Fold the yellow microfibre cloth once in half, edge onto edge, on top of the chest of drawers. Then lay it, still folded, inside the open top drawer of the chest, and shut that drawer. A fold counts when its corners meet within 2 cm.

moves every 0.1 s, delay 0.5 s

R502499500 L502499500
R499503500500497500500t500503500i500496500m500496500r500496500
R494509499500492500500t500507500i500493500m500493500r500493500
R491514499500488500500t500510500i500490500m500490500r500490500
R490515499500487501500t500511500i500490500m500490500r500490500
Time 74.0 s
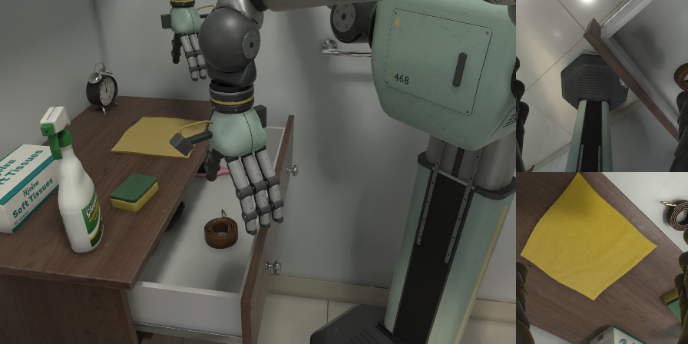C532 R456592522501600500558500419126t500425645i523574647m500574647r477574647e520503558 L492597384500600500441500581126t500576645i523426647m500426647r477426647e565512367

R489515499500487501500t500509500i500489500m500489500r500489500
R490515498500488501500t500507500i500489500m500489500r500489500
R490515499500488501500t500506499i500489499m500489499r500489499
R490514499500487500500t500506499i500489499m500489499r500489499
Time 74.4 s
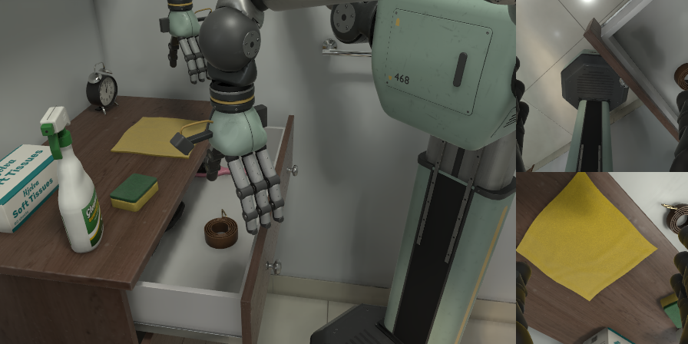C532 R454595521501600500565499424122t500429645i523568647m500568647r477568647e519503557 L492597384500600500441500581126t500576645i523426647m500426647r477426647e565512367

R490515498500487500500t500507500i500489500m500489500r500489500
R490515498500487501500t500508499i500495500m500495500r500495500
R491515499500488501500t500509499i500494500m500494500r500494500
R491515500500488501500t500510500i500496500m500496500r500496500
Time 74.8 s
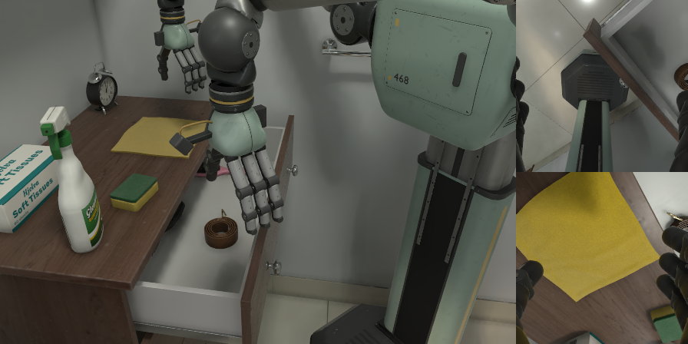C532 R448602521501600500578500437099t500439646i523555647m500555647r477555647e513505555 L492597384500600500441500581126t500576645i523426647m500426647r477426647e565512367

R491515499500487501500t500506500i500499500m500499500r500499500
R492515499500487501500t500506500i500495500m500495500r500495500
R493517499500488500500t500499500i500499500m500499500r500499500
R493517499500489500500t500502500
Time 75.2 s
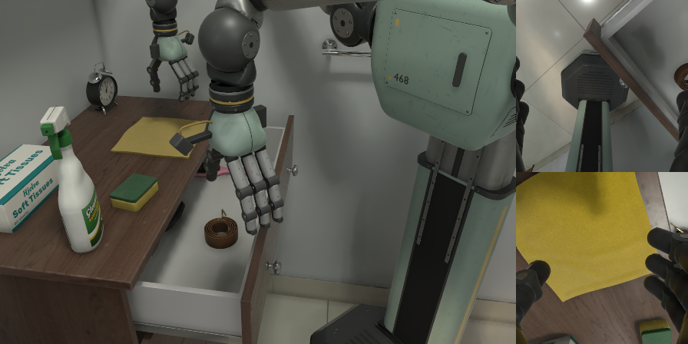C532 R443609521501600500589500454081t500446645i523545647m500545647r477545647e508508552 L492597384500600500441500581126t500576645i523426647m500426647r477426647e565512367

R494517499500492501500t500502500i500499500m500499500r500499500
R495517499t500513499i500494500m500494500r500494500
R497518499t500501500i500501500m500501500r500501500
R498518500t500503500i500499500m500499500r500499500
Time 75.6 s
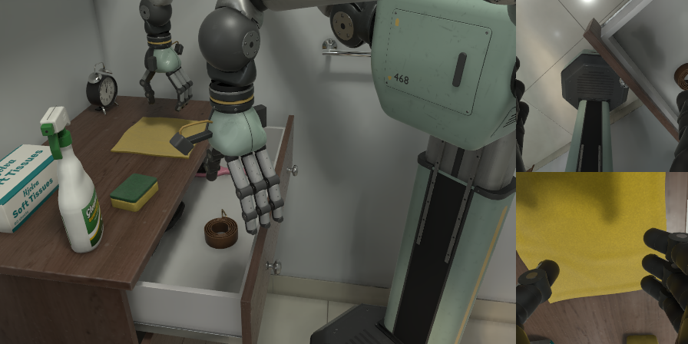C532 R439617520500600500596500472070t500454645i523541646m500541646r477541646e503510549 L492597384500600499441500581126t500576645i523426647m500426647r477426647e565512367

R499517500t500497500i500503500m500503500r500503500
R501515500
R501510500t500499500
hold
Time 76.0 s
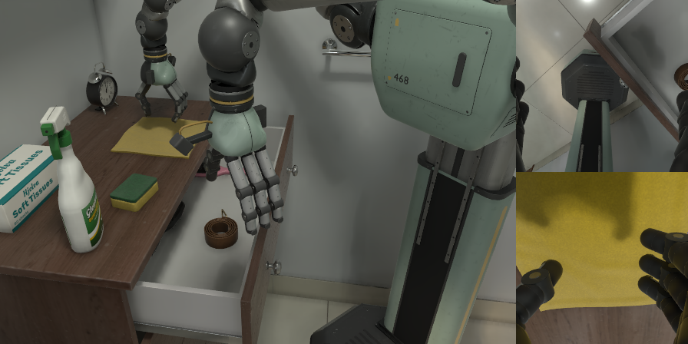C532 R435625520500600500598500481062t500459645i523538646m500538646r477538646e498514546 L492597384500600500441500581126t500576645i523426647m500426647r477426647e565512367

hold
hold
hold
hold
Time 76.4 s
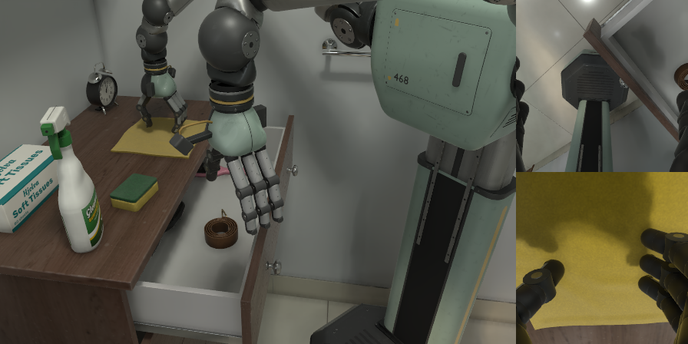C532 R435633520500600500598500481065t500458645i523540646m500540646r477540646e495518546 L492597384500600500441500581126t500576645i523426647m500426647r477426647e565512367

R504498499
R504497499
hold
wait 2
R501500500
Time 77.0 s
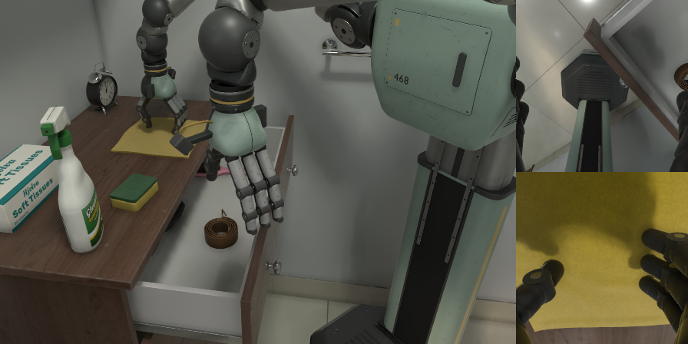C532 R435633520500600500598500481065t500458645i523540646m500540646r477540646e495519546 L492597384500600500441500581126t500576645i523426647m500426647r477426647e565512367

R500502500
R500503501
R501504501
R501504500
R502504500
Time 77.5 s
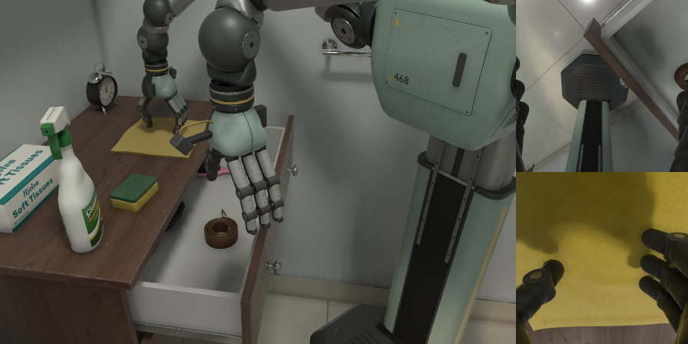C532 R435633520500600500598500481065t500458645i523540646m500541646r477541646e495518546 L492597384500600500441500581126t500576645i523426647m500426647r477426647e565512367

R502505500
R502505500
R501504500
R502498500
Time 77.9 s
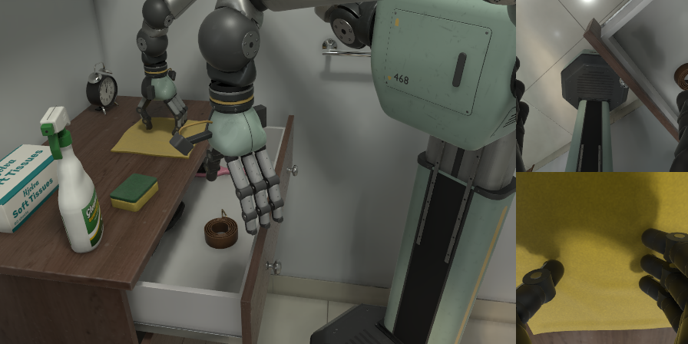C532 R435634520500600500598500481065t500458645i523540646m500541646r477541646e494519546 L492597384500600500441500581126t500576645i523426647m500426647r477426647e565512367

R502498500
hold
hold
hold
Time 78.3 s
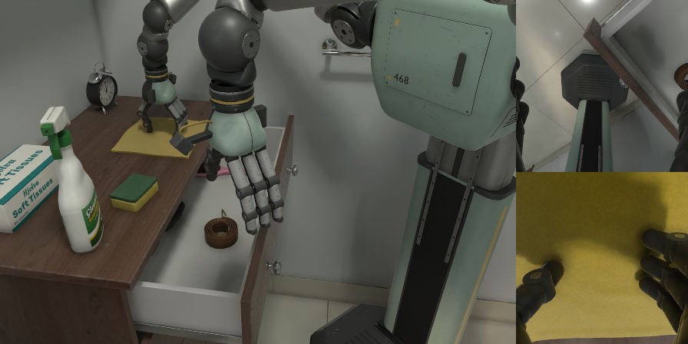C532 R435637520500600500598500481065t500458645i523541646m500541646r477541646e493521546 L492597384500600500441500581126t500576645i523426647m500426647r477426647e565512367

hold
hold
hold
R502500499
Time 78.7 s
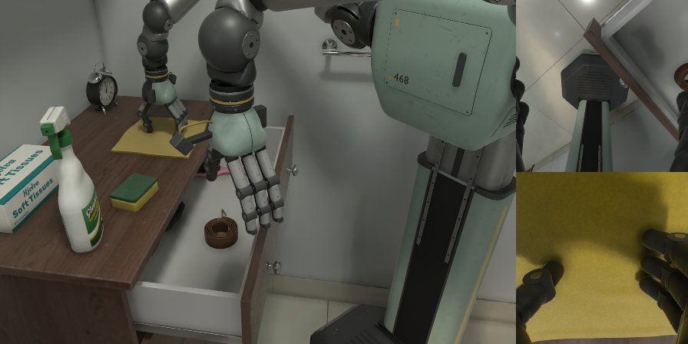C532 R435637520500600500598500481066t500458645i523541646m500541646r477541646e493521546 L492597384500600500441500581126t500576645i523426647m500426647r477426647e565512367

R506500495500499500500
R512500490
R516500486i500501501m500501501r500501501
R518500485
R518500485
R517500485i500501500
R514500488
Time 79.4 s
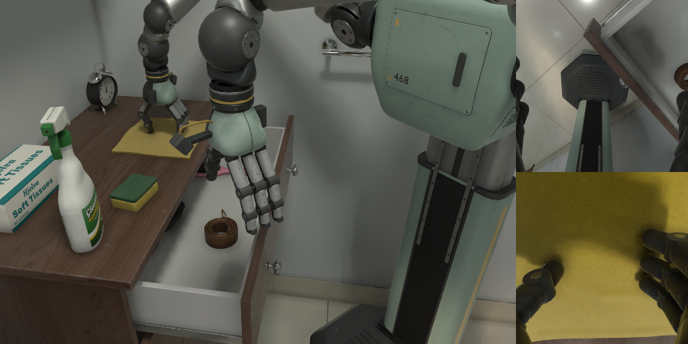C532 R436637519500600500598500482065t500458645i523541646m500541646r477540646e493521546 L492597384500600500441500581126t500576645i523426647m500426647r477426647e565512367

R511501492
R507501495
R504500498r500502500
Rm500502500
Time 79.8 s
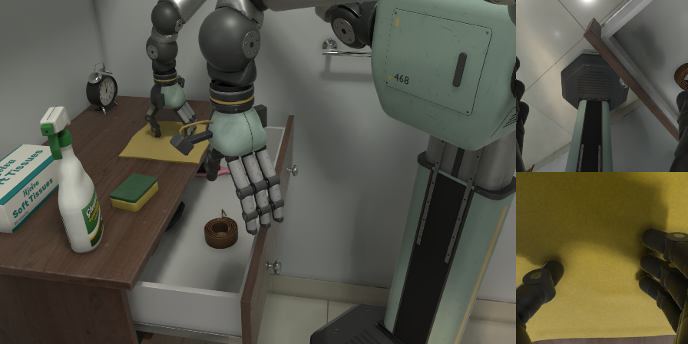C532 R443637512500600500598500482066t500458645i523541647m500541647r477541647e494520546 L492597384500600500441500581126t500576645i523426647m500426647r477426647e565512367

hold
R502498500m500502499
R506492499500500501500r500501499
R511487499500500503500
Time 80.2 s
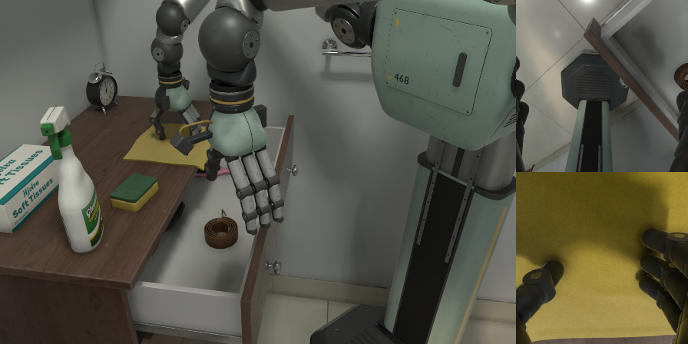C532 R446637509500600500598500482066t500458645i523541647m500541647r477541647e495519546 L492597384500600500441500581126t500576645i523426647m500426647r477426647e565512367

R523487497501500508500m500499500
R535491494502500513500r500499500
R542494493503500517500i500500499
R542497493504500517500
R532508494504500517500
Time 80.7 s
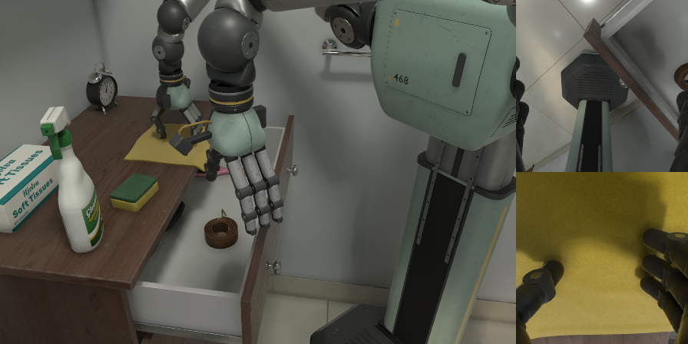C532 R447635509499600500598501482067t500458645i523541647m500542646r477542647e496519547 L492597384500600500441500581126t500576645i523426647m500426647r477426647e565512367

R520519496503500516500
R506522499502500513500
R495518502502500510500
R490509503501500506500
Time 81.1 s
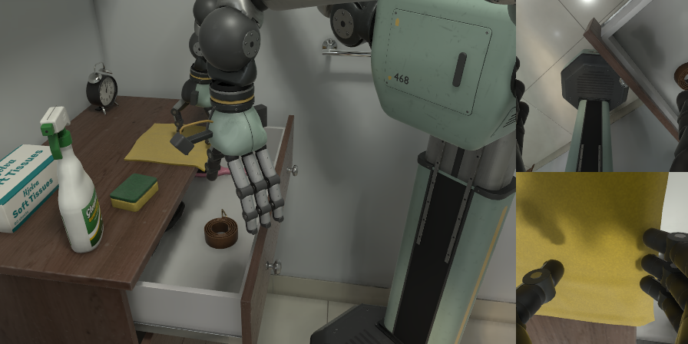C532 R461632507479598503596521482066t500458645i523541646m500541646r477541646e505515555 L492597384500600500441500581126t500576645i523426647m500426647r477426647e565512367

R490502502t500502500i500498500m500499500r500499500e498503501
R494497501499500499500t500505500i500495500m500495500r500495500
R499495500499500497500
R501495499499500495500t500505500i500495500m500495500r500495500
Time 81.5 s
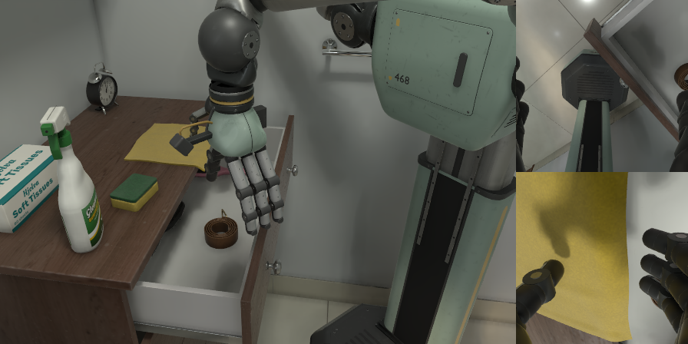C532 R467639505458591507589542484066t500458645i523541646m500541646r477541646e500520554 L492597384500600500441500581126t500576645i523426647m500426647r477426647e565512367

R501495500499500495500t500505500i500495500m500495500r500495500
R501495500499500495500t500505500m500495500r500495500
R502495500499500494500t500505500i500495500m500495500r500495500
R502494500499500494500t500505500m500495500r500495500
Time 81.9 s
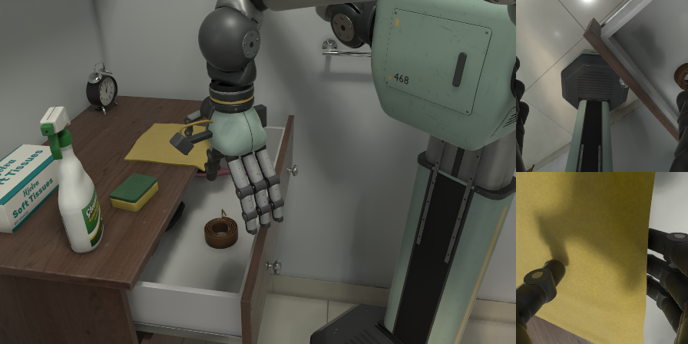C532 R463640506457590507588544483062t500460645i523539646m500539646r477539646e499522554 L492597384500600500441500581126t500576645i523426647m500426647r477426647e565512367

R502494500499500494500t500506500i500495500m500494500r500495500
R501495500499500494500r500495500
R500495500499500494500t500506500i500495500m500494500r500494500
R500495501499500494500t500505500i500493500m500495500
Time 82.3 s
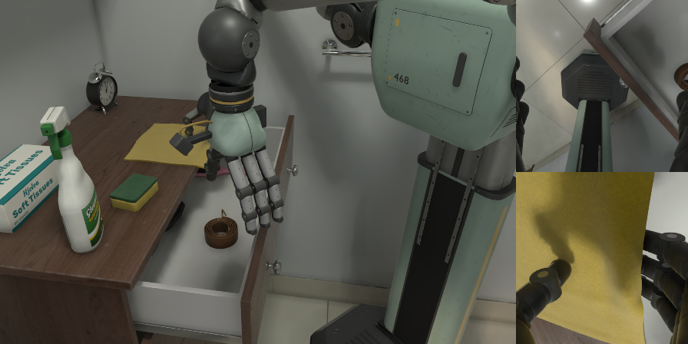C532 R463639506464593506592536483051t500465645i523534646m500534646r477533646e501520555 L492597384500600500441500581126t500576645i523426647m500426647r477426647e565512367

R500496501499500494500t500506500i500490500m500494500r500495500
R500496500499500494500t500505500i500490500m500495500r500495500
R500496500499499494500t500506500i500496500m500494500r500494500
R500497500499500494500t500505500i500496500
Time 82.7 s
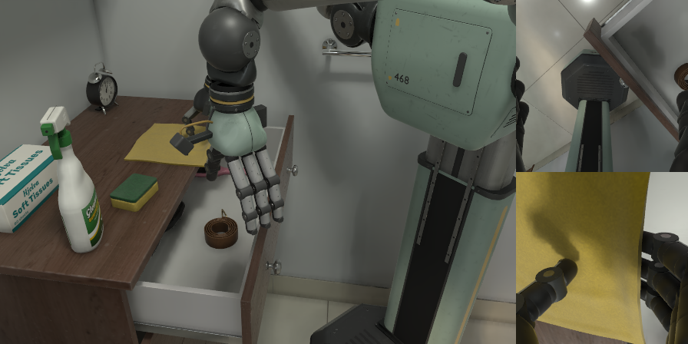C532 R463637506473596504595527482040t500470645i523529646m500528647r477528646e503518556 L492597384500600500441500581126t500576645i523426647m500426647r477426647e565512367

R501498500499500494500t500506500i500496500m500494500r500495500
R501498500499500494500t500505500m500495500r500495500
R500498500499500494500t500505500i500496500m500495500r500495500
R501498500499500494500t500505500i500496500m500495500r500495500
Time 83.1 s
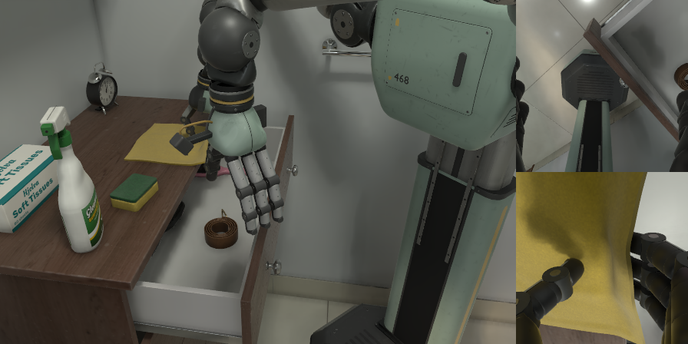C532 R463636506482598503597518482028t500476645i523520646m500522646r477522646e504517556 L492597384500600500441500581126t500576645i523426647m500426647r477426647e565512367

R502499500499500495500t500505500i500496500m500495500r500495500
R503499500499500496500t500505500i500496500m500495500r500495500
R502498500499500497500t500505500i500496500m500495500r500495500
R502498500t500505500i500496500m500495500r500495500
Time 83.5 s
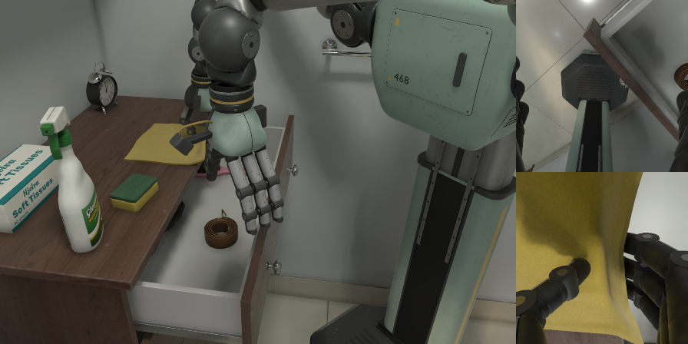C532 R463635506491600501598509482017t500482645i523516646m500516647r477516646e503518555 L492597384500600500441500581126t500576645i523426647m500426647r477426647e565512367

Rt500505500i500496500m500495500r500495500
Rt500505500i500496500m500494500r500495500
Rt500506500i500496501r500495500
Rt500505499i500496500m500495499r500495500
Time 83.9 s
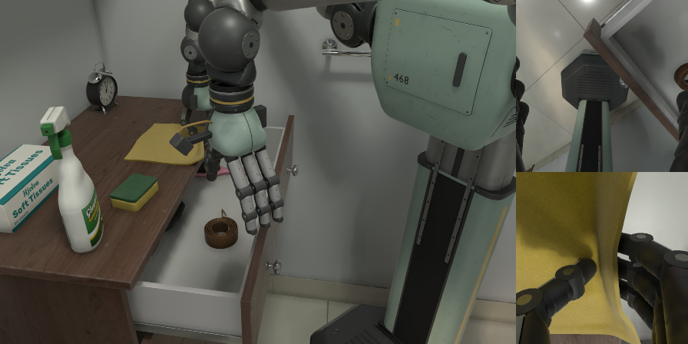C532 R463635506499600500598501482006t500487645i523512646m500510647r477511647e502518555 L492597384500600500441500581126t500576645i523426647m500426647r477426647e565512367

Rt500502499i500495500m500497498r500495500
Ri500494500
Rt500507497i500499499m500493497r500499499
Rt500510496i500499498m500491497r500498498
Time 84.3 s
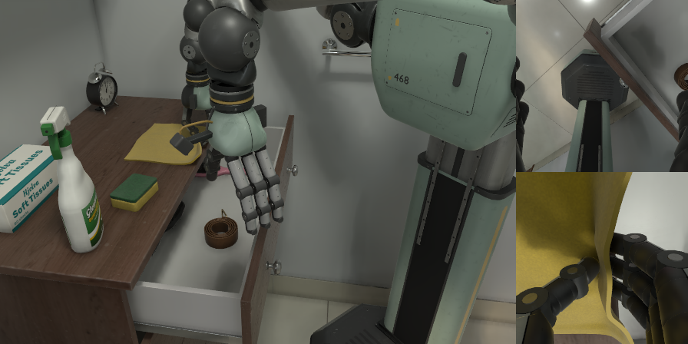C532 R463635506499600499598500482002t500489646i523507646m500508648r477506647e502518555 L492597384500600500441500581126t500576645i523426647m500426647r477426647e565512367

Rt500513495i500498498m500490497r500497498
hold
hold
Rm500489496
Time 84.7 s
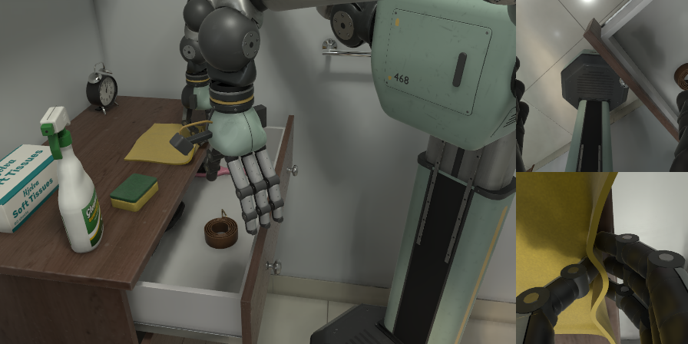C532 R463635506499600499598500482002t500489646i523502647m500509648r477501647e502518555 L492597384500600500441500581126t500576645i523426647m500426647r477426647e565512367

hold
hold
hold
hold
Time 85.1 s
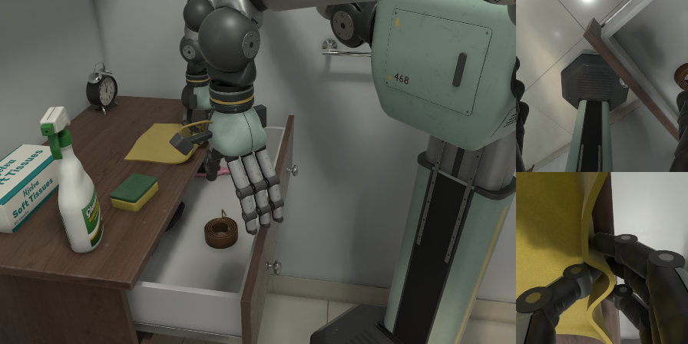C532 R463635506499600499598500482000t500492646i523501645m500510649r477499645e502518555 L492597384500600500441500581126t500576645i523426647m500426647r477426647e565512367

hold
hold
hold
hold
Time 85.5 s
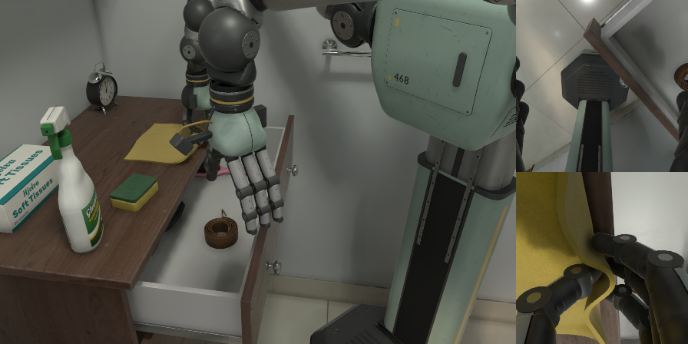C532 R463635506499600499598500482000t500492646i523500645m500510649r477498645e502518555 L492597384500600500441500581126t500576645i523426647m500426647r477426647e565512367

hold
hold
hold
hold
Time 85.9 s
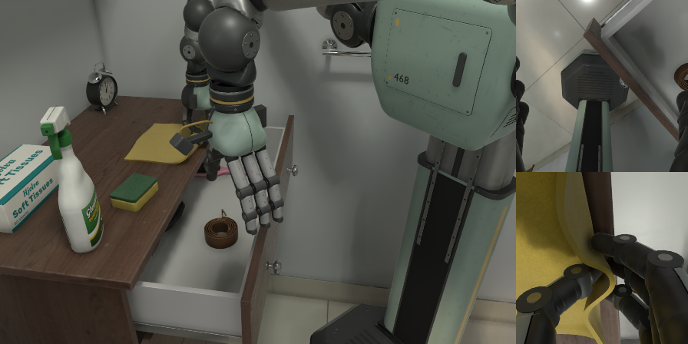C532 R463635506499600499598500482000t500492646i523500645m500510649r477498645e502518555 L492597384500600500441500581126t500576645i523426647m500426647r477426647e565512367

hold
R494496501500500494500
R486494502499500488500
R481495502498500487500
R479496503498500486500
R478497504498500485500
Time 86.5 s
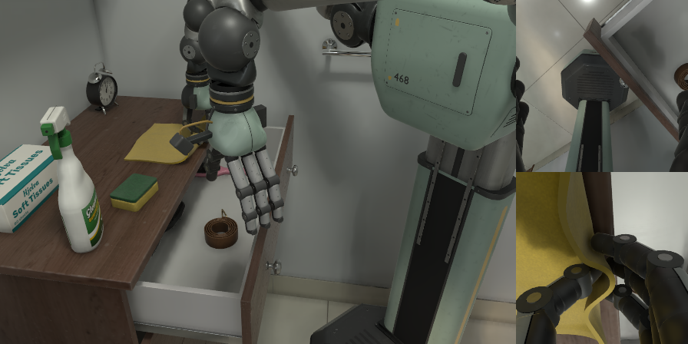C532 R463635506499600499598500482000t500492646i523500645m500510649r477498645e502518555 L492597384500600500441500581126t500576645i523426647m500426647r477426647e565512367

R479498503497500485500
R480500502497500489500
R479501503498500493500
R480502503
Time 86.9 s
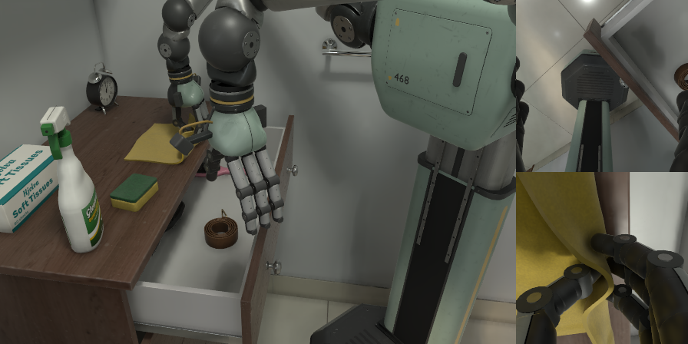C532 R457633507516599497597484482000t500492646i523500645m500510649r477498645e497518549 L492597384500600500441500581126t500576645i523426647m500426647r477426647e565512367

R480503503500500501500
R480502503501500503500
R479501503501500503500
R480500504500500503500
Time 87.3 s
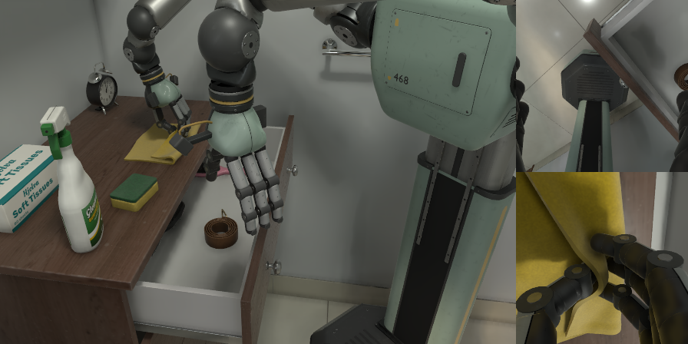C532 R447633509535593494592464483000t500493645i523500645m500511649r477498645e487521534 L492597384500600500441500581126t500576645i523426647m500426647r477426647e565512367

R482499503500500503500
R486499503501500503500
R490499502501500503500
R495499501
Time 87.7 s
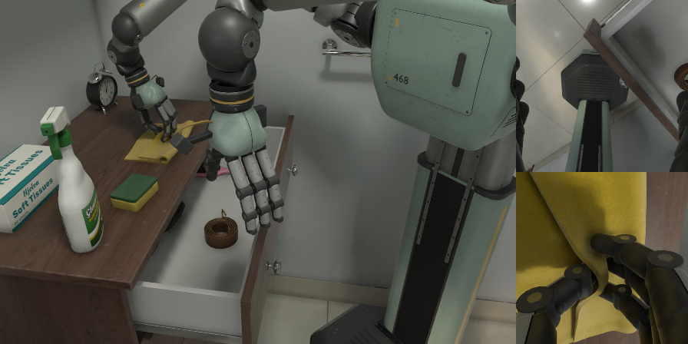C532 R437635510535594494592465483000t500493645i523500645m500511649r477498645e482525526 L492597384500600499441500581126t500576645i523426647m500426647r477426647e565512367

hold
hold
hold
R501498500t500508496i500501500m500489496r500502500
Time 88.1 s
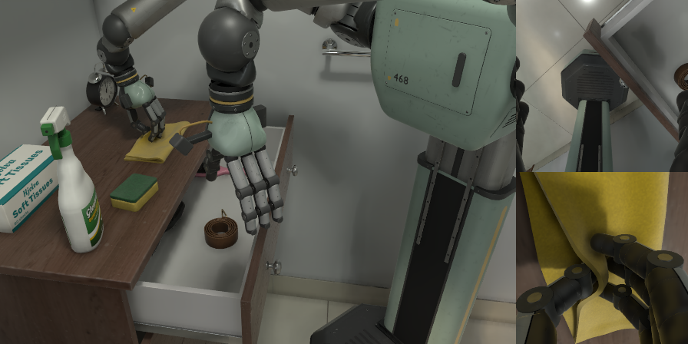C532 R429635512531595495593468482000t500493645i523500645m500511649r477498645e480528521 L492597384500600500441500581126t500576645i523426647m500426647r477426647e565512367

R501497500499500500500t500505498i500502501m500491497r500503501
R500497500t500498499i500508501m500497497r500509501
R500497501t500500499i500505502m500495498r500507502
R499497501t500497499i500507501m500498497r500508501
R499497500t500498500i500503501m500496498r500504501
R499497500t500495500i500505500m500500497r500505500
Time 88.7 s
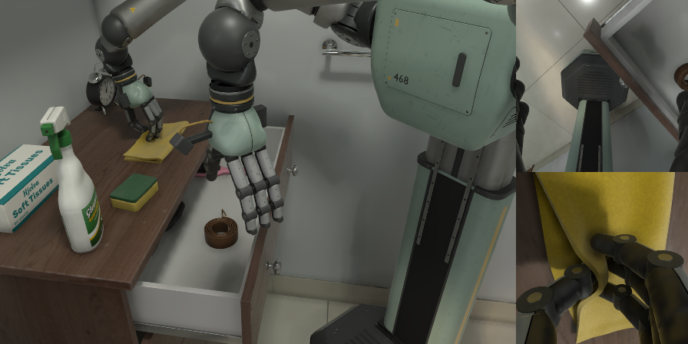C532 R428635512530595495593469482000t500493645i523500645m500511649r477498645e479528520 L492597384500600500441500581126t500576645i523426647m500426647r477426647e565512367

R498497500t500497500i500502500m500499498r500502500
R498497501t500494500i500505500m500503498r500505500
R498495501500500501500t500498500i500502500m500502500r500502500
R498488501501500506500t500496500i500505500m500505501r500505500
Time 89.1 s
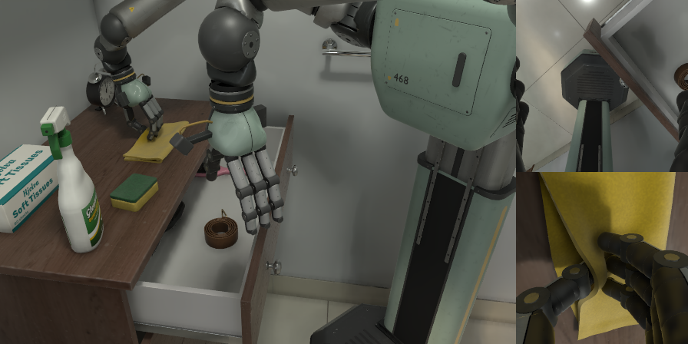C532 R427634512531595494593469483002t500491645i523506646m500510648r477506646e479528520 L492597384500600500441500581126t500576645i523426647m500426647r477426647e565512367

R499481501503502511500t500494500i500507500m500508501r500507500
R503481500504511510500t500491500i500510500m500510501r500510500
R507486499504522507500t500489500i500512500m500512500r500512500
R508492499504530505500t500488500i500512500m500512500r500512500
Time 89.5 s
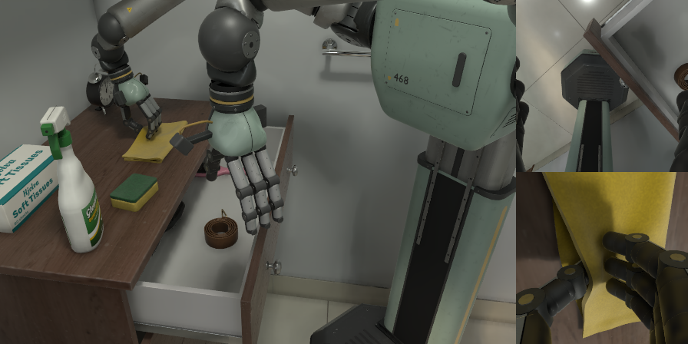C532 R425634512530595494593469483005t500487645i523510647m500510646r477510646e479529519 L492597384500600500441500581126t500576645i523426647m500426647r477426647e565512367

R508496499504534503500t500487500i500512500m500512500r500512500
R508499498503536502500t500487500i500512500m500512500r500512500
R508499498503536502500t500487500i500512500m500512500r500512500
R509499499504536502500t500489500i500510500m500510500r500511500
